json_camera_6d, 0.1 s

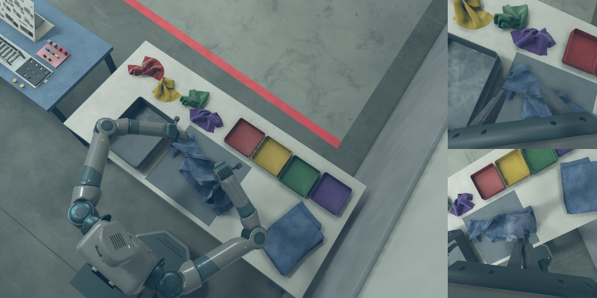R -4 168 1787, 0 27 96, 32 91 -25, 5. L -263 -63 2108, 11 13 99, 99 9 -12, 90. Base. Camera 2976, 5 -34 -94
{"right": {"position": [-0.004, 0.168, 1.787], "rotation": [0.947, -0.310, 0.089, 0.322, 0.913, -0.250], "gripper": 0.005}, "left": {"position": [-0.263, -0.063, 2.108], "rotation": [0.102, -0.988, 0.120, 0.989, 0.087, -0.121], "gripper": 0.090}, "base": [0.000, 0.000, 0.000]}

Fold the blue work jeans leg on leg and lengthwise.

{"right": {"position": [0.001, 0.163, 1.767], "rotation": [0.972, -0.212, 0.105, 0.229, 0.954, -0.191], "gripper": 0.007}, "left": {"position": [-0.277, -0.077, 2.069], "rotation": [0.193, -0.976, 0.102, 0.972, 0.176, -0.158], "gripper": 0.090}, "base": [0.000, 0.000, 0.000]}
